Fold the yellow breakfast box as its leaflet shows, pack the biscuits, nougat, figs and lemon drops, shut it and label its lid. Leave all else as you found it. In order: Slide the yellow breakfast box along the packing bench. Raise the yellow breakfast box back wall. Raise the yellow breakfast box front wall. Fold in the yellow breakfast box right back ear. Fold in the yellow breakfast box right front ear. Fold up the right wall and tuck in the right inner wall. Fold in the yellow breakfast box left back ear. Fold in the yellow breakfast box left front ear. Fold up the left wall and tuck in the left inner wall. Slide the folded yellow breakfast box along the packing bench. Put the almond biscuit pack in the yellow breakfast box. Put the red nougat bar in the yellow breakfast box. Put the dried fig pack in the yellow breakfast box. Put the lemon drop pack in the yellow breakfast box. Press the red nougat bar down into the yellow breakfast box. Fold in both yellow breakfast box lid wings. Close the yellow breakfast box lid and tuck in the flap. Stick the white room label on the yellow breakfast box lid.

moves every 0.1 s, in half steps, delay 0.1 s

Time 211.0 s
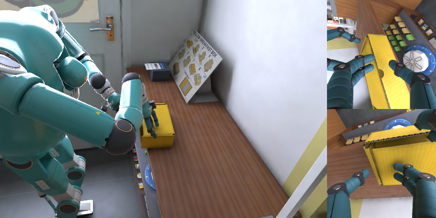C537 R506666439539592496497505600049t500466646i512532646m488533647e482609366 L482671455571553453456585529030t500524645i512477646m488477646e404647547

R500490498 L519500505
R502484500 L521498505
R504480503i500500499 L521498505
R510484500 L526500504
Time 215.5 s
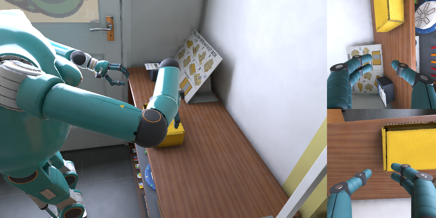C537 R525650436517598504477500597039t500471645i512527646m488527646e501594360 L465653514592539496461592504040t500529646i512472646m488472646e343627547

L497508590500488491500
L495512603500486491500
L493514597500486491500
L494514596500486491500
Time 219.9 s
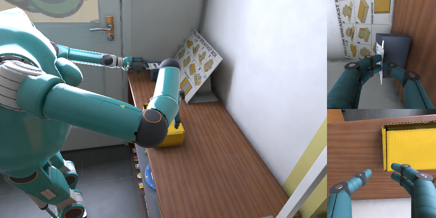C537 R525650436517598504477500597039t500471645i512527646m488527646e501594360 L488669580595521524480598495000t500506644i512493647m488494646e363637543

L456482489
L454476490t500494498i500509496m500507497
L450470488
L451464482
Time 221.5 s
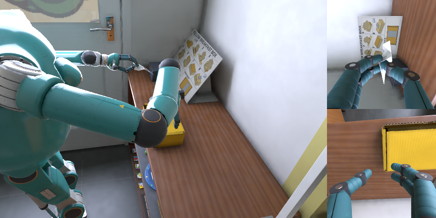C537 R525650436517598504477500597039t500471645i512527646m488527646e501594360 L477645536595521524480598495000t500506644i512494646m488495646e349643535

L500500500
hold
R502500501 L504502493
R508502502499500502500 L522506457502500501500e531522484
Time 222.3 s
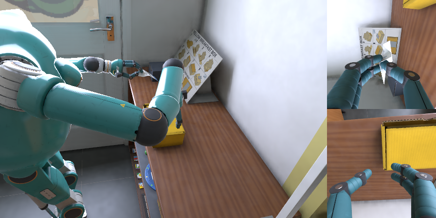C537 R527650437514599503477500597039t500471645i512527646m488527646e501594362 L485646520595521525479598498000t500506644i512494646m488495646e360651527

R518506505499500506500 L546504400505500503500
R520504506499500506500 L550500402506500501500e572526434
R517502506 L551502405506502501500e569516439
R517502506498500504500 L545504411505502503500e560510439
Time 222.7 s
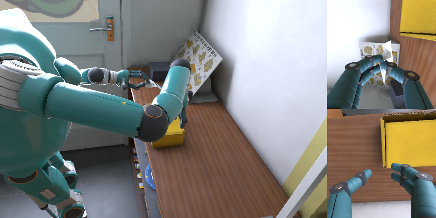C537 R531651438510599502477500597039t500471645i512527646m488527646e502595366 L495647498595521525478598502000t500506644i512494646m488495646e375659512

R520502506500500504500 L538504416504502502500e551506440
R520504506500500504500 L534506425504502500500e543504446
R519506507499498506500 L532506433e540500453
R520504506 L529506439502500501500i500510495
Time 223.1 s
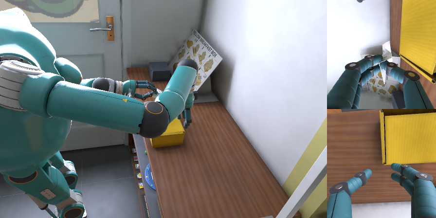C537 R535652439507600502477500597039t500471645i512527646m488527646e502595369 L504648479595520525477597507000t500506644i512494646m488495646e386660498

R520500506498500504500 L524508445504502502500
R517504506497500505500 L517516450
R517504506500500504500 L514516451502500501500
R518504505500500504500 L517514453502500501500
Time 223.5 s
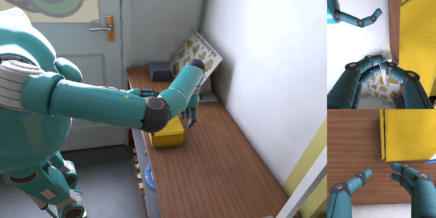C537 R540653440503600501477500597039t500471645i512527646m488527646e502595375 L509650466595521525477597509000t500506644i512495646m488495646e393660489

R518504505 L521512455502502501500
R510502503499500502500 L514508473
hold
R500500500 L500500500
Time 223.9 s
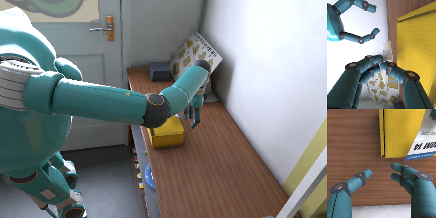C537 R543653441500600501476499597039t500471645i512527646m488527646e502595378 L513653458595521525476597510000t500506644i512495646m488495646e396659482

hold
L500502500
L490512502500508500500e490504524
L482522504500514500500
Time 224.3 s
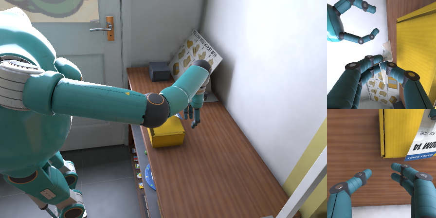C537 R543653441500600500477500597039t500471645i512527646m488527646e502595378 L512653457595521524476597510000t500506644i512495646m488495646e396659482

L487524504499510502500
L494520499498504504500
L496518498498502513500
L495518497495500522500
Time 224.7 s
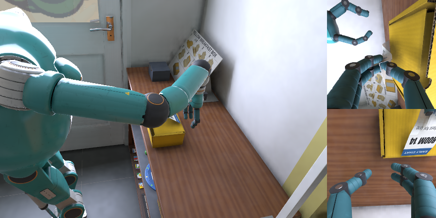C537 R543653441500600500477500597039t500471645i512527646m488527646e502595378 L510658458596523518474596511000t500506644i512495646m488495646e393660487

L493516496493500528500
L494514495492500529500
L497508496494500520500
hold
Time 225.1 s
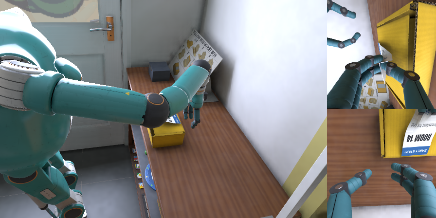C537 R543653441500600500477500597039t500471645i512527646m488527646e502595378 L508662457589542516456590506000t500506644i512495646m488495646e396659486

hold
L500500500
R498500504
R486506522 L500502500
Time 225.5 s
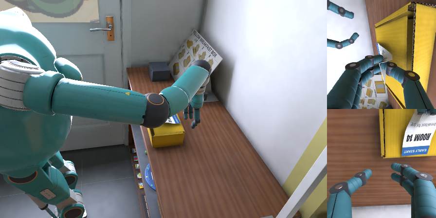C537 R543653441500600500477500597039t500471645i512527646m488527646e502595378 L508662457589544516455589506000t500506644i512496646m488495646e396659486

R474512543499500497500 L497502501
R466516554500500496500 L496504503498500499500
R465518556
R463518555501500498500 L499502502498500499500
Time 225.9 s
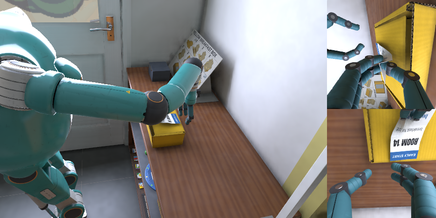C537 R537656451502600500477500597039t500471645i512527646m488527646e502596383 L508663457589543515455589506000t500506644i512496646m488495646e396659486

R463516555502500496500 L499504502496500498500
R468522544
R478532529501500498500 L499502502497500501500
R488536514 L500504500
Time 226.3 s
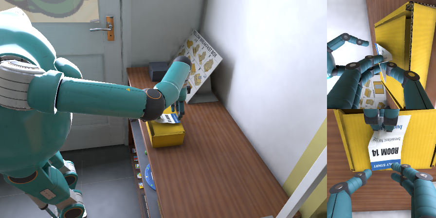C537 R530661461504600501477500597039t500471645i512527646m488527646e500599391 L508663457589543515456590504000t500506644i512496646m488496646e395659486

R492534507501500498500 L500504500498500499500
R495530502 L499504502
R497524501 L499504502498500499500t500493497i500509496m500507497
R500516500 Lt500494497
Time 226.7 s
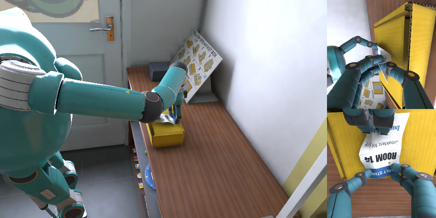C537 R528667463505600501477500597039t500471645i512527646m488527646e499603393 L508664457589543514456590503000t500505644i512496646m488496646e394659486

hold
Lt500492497i500510496m500508497
Ri500502501 Lt500491496i500511495m500509496
Lt500489495i500512494m500510495
Rm500501501 Lm500511495
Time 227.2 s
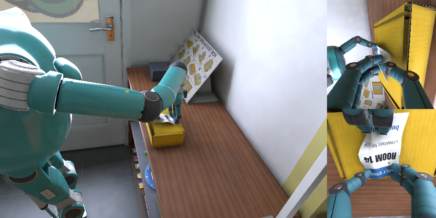C537 R528667463505600501477500597039t500470645i512527646m488527646e498603394 L507664457589543514457590502000t500505644i512496646m488496646e394659486

Rt500498501i500505501m500504501 Lt500492496i500510496m500509496
Ri500506501m500505501 L503500504496500500500t500498499i500503499m500503499
R502514496t500497501i500507501 L503500504490500497500t500501500i500499500m500499500
R501514494i500507501m500506501 L504500505488500496500t500503500i500498500m500498500
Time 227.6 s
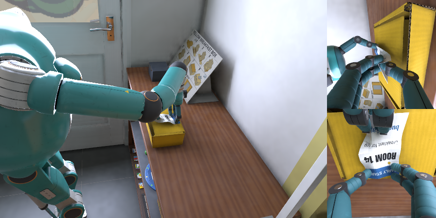C537 R528667463505600501477500597040t500471645i512527646m488527646e498603393 L507664457589543513457590501000t500504644i512496646m488496646e394660487

R498514495i500507501m500506501e502498492 L504500505489500499500t500504500i500496500m500497500
Rt500497501i500507502e500498496 L505498503494500499500t500505500i500495500m500496500
Rm500505501 Lt500508501i500492501m500494500
Ri500507502m500505501 Lt500508501
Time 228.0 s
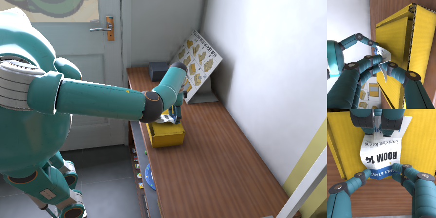C537 R528667463505600502477499597043t500470645i512529646m488530646e499603392 L508664458590542510458591495000t500508644i512493646m488493646e392660487

Lt500508502
R499514497 Li500499500m500498500
Rt500496501 Lt500504501
hold
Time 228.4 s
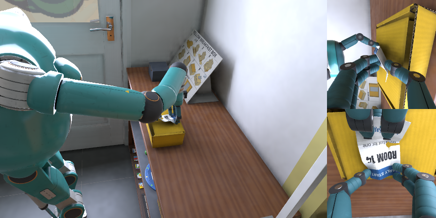C537 R528667463505600502477499597044t500470646i512530646m488531647e499603392 L508664458590542510458591494011t500515645i512487646m488488646e393660487

R498510499487500498500i500507502
R498506504474500494500t500495500 Lt500502501
R496504507468500493500t500500499m500502501
R496502507466500492500t500502499m500501501 Lt500501501
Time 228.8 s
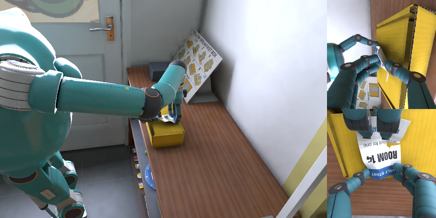C537 R528667463507600494477508597048t500466646i512531646m488532647e498601397 L508664458590542510458591494012t500516645i512487646m488487646e393660487

R498504504476500494500t500504499i500501500m500499500
Rt500506499i500497500m500496500 Lt500500501
R499508497t500507499i500496499m500495499
Rt500504500i500498500m500497500
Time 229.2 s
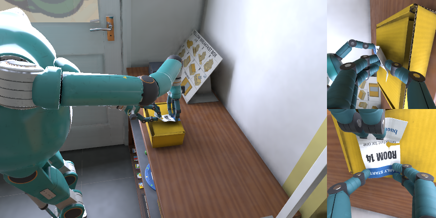C537 R528666464510597479477523595044t500469645i512529646m488531646e495599407 L508664458590542510458591494011t500516646i512487646m488487646e393660487

Rt500502500m500499500
R499506497498504499500t500500499m500502501 Lt500501500
R498506495498508499500t500498500i500502501 L498502504
R498506495499508502500 L496502503
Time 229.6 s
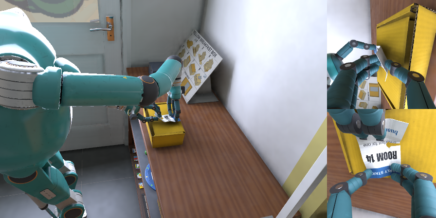C537 R528666464511597478479524595038t500472645i512526646m488527646e495599408 L508664458590542510458591494011t500515646i512487646m488487646e393660487

R499506493499508502500i500503501 L495502502
Rt500499500 L489502499t500499500e494502508
L483502498
R500506496497502501500 L473500495
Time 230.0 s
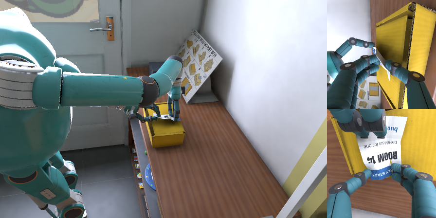C537 R528666463509597478483523596041t500470645i512527646m488529646e495599407 L506664458590542510458591494011t500516646i512487646m488487646e391660488

Rt500498500i500504500m500503500 L462496494
Ri500504501 L457496496t500498499
Ri500505501 L456496498
Ri500505502m500503501 L470498498
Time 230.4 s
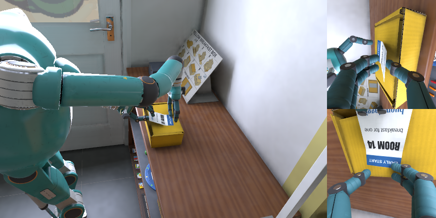C537 R528666463509597477484524596042t500469645i512528646m488528646e495599407 L499663458590542510458591494011t500516646i512487646m488487646e386662488

Ri500506501m500503501 L490500502
R500506500m500503501
Ri500507502
hold
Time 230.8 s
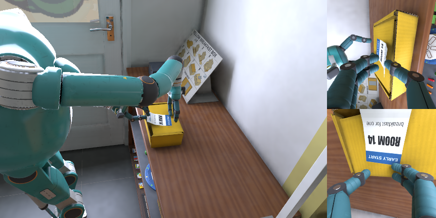C537 R528666463509597477484524596043t500468645i512528646m488529646e495599407 L495663458590542510458591494010t500514646i512487646m488487646e382663488

Ri500507502m500504501
R500500500i500508502
R499484497
R496470494503500499500i500508501
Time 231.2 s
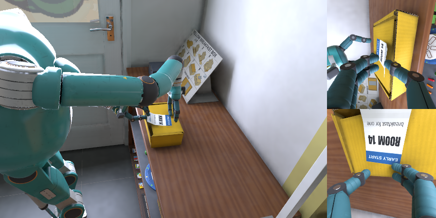C537 R528665462509597477484524596045t500468645i512529647m488531647e495599407 L495663458590542510458591494010t500514646i512487646m488487646e382663488

R492470485511498501500i500500499m500499500 L504500497
R485478477518496505500i500496499m500498500 L507502495
R481482472521496506500i500495499 L509502496
R482482473521496506500 L508502497
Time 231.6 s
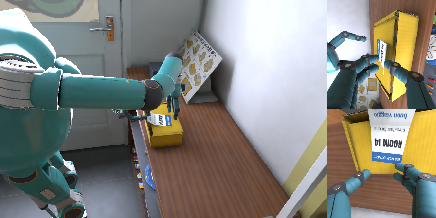C537 R526660460508598485482517597048t500468645i512534647m488532647e499598398 L496663457590542510458591494010t500514646i512487646m488487646e383663488

R484484474520496506500 L508504497
R486488479516496504500 L506502496
R492494489508498502500
hold
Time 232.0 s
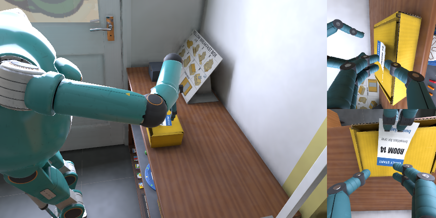C537 R522656455506600500479501598046t500468645i512531647m488531647e501599382 L498663457590542510458591494010t500514646i512487646m488487646e385662487

R500502500
hold
hold
hold
R500502500
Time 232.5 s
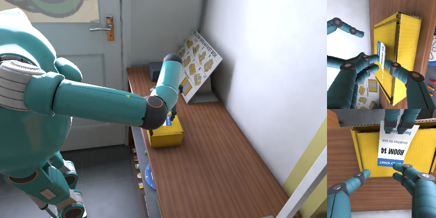C537 R522656454505600501479500598046t500468645i512531647m488531647e501599381 L498663457590542510458591494010t500514646i512487646m488487646e385662487

hold
hold
R500502500 L504504505500504500500
L510504512500508500500
L511504514500508500500
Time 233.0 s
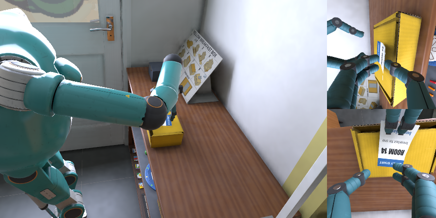C537 R522656454505600501479500598046t500468645i512531647m488531647e501599381 L499664457590542508458591495010t500514646i512487646m488487646e385662488

L510504512500508500500
L505504507500506500500
hold
hold
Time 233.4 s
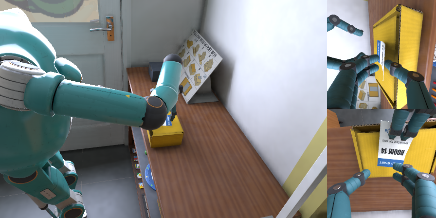C537 R522656454505600501479500598046t500468645i512531647m488531647e501599381 L500664459591542504458591497010t500514646i512487646m488487646e386661493

hold
Lt500493499i500507499m500506499
hold
hold
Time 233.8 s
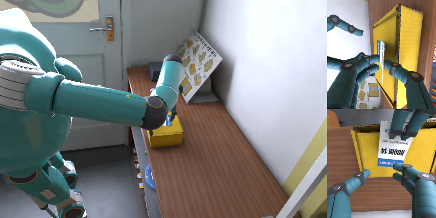C537 R522656454505600501479500598046t500468645i512531647m488531647e501599381 L500664459591542504458591497004t500511645i512490646m488490646e386661493

Lm500503500
hold
Lt500498499i500503499
Lt500496499i500504499m500502500
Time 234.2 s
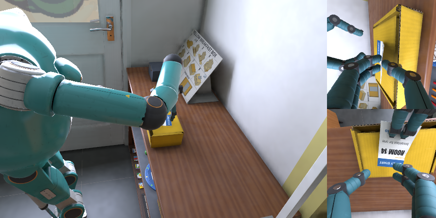C537 R522656454505600501479500598046t500468645i512531647m488531647e501599381 L500664459591542504458591497000t500509645i512493646m488493646e386661493

Lt500495499i500505499
Lt500494499m500503499
Lt500494498i500506498m500504498
Li500506496m500504497
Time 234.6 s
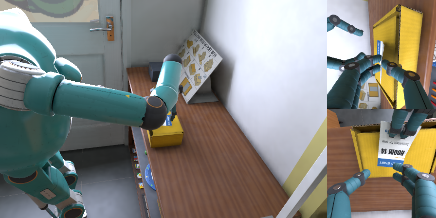C537 R522656454505600501479500598046t500468645i512531647m488531647e501599381 L500664459591542504458591497000t500507646i512493646m488493646e386661493

hold
R503500499
R517498489501500503500 L502492501
R533494474 L504482500t500500499i500501500m500501500
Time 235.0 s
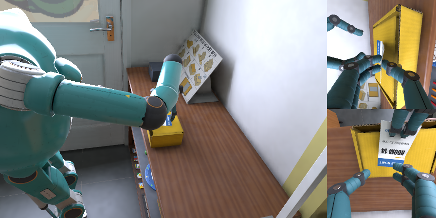C537 R522656454505600501479500598046t500468645i512531647m488531647e501599381 L500664459591542504458591497000t500507645i512493645m488493645e386661493

R543494468501498503500 L504478500
R545496469498498504500 L504480500t500501498i500502500m500502501
R547496470498500504500 L504480500t500499498i500503500m500503501
R546496472501500503500e504484493 L504482500t500498498e514494507
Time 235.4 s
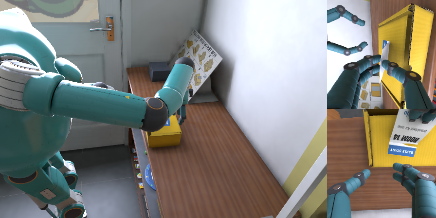C537 R532655447502600500478500598046t500468645i512531647m488531647e502598378 L501660459591542504458591497000t500509645i512494646m488494646e388661493

R547496470501500503500 L506482501501500498500t500496498m500502499
R544496471499500502500 L508482502502500496500t500494498i500502499m500500498
R527500482499500502500 L506484501501500494500t500492499i500501498m500497499
R509500496 L507482499502500492500t500493500i500500498m500496499
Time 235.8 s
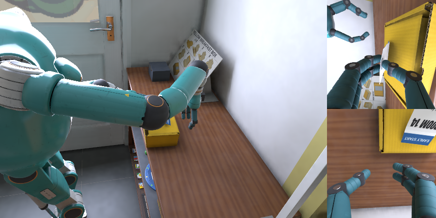C537 R541654441500600501478499598046t500468645i512531647m488531647e502595377 L503656460591540504460591498000t500508644i512494646m488494646e391660494

L507482499502500492500t500493500i500500499m500499499
L509482500503500490500t500496500i500502498m500503498
L511484501502500487500
L511486501502500487500
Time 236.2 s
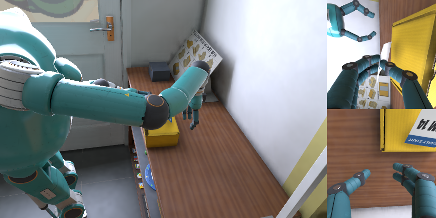C537 R541654441500600501478499598046t500468645i512531647m488531647e502595377 L505651460594534505466594499000t500504645i512491646m488489646e391660494

L506492501
hold
hold
hold
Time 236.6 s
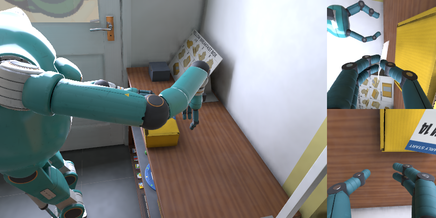C537 R541654441500600501478499598046t500468645i512531647m488531647e502595377 L506650460595530505470596500000t500504645i512491646m488489646e391660494

hold
L500500500
R502498501
hold
